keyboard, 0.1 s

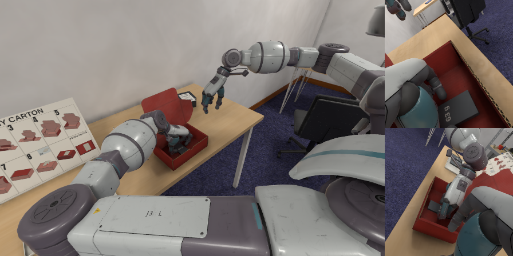R 96 486 772, 0 100 0, -83 0 -56, 30, tips 22 23 153, 22 93 155, 9 54 93. L -63 647 649, 1 100 0, -71 1 -71, 33, tips 24 -21 137, 24 -95 139, 9 -54 92. Base. Camera 1480, 0 62 78, 100 1 0

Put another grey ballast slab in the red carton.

L> a1 r22 z2
